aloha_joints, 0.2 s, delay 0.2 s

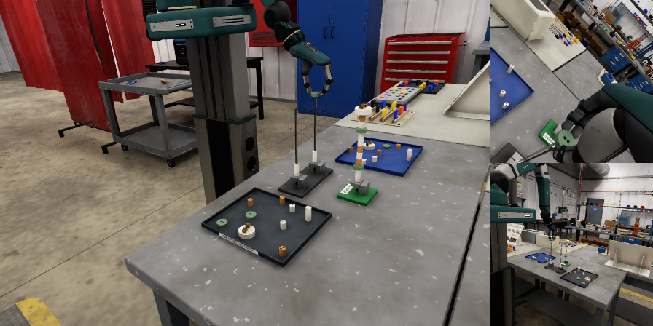R joints -93 48 122 -27 0, 18 490 270, 0 0 -100, -6 100 0, 21, tips 14 28 124, 21 64 126, 4 65 126. Torso joints 936. Base. Camera 854 904 473, -69 -59 -42, -62 78 -8
[-1.625, 0.833, 2.126, -0.468, -0.007, 0.22, 0.014, 0.028, 0.124, 0.021, 0.064, 0.126, 0.004, 0.065, 0.126, 0.936, 0.000, 0.000, 0.000]

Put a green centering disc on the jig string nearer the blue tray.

[-1.621, 0.848, 2.121, -0.477, -0.010, 0.07, 0.016, 0.035, 0.122, 0.021, 0.060, 0.124, 0.004, 0.062, 0.125, 0.936, 0.000, 0.000, 0.000]
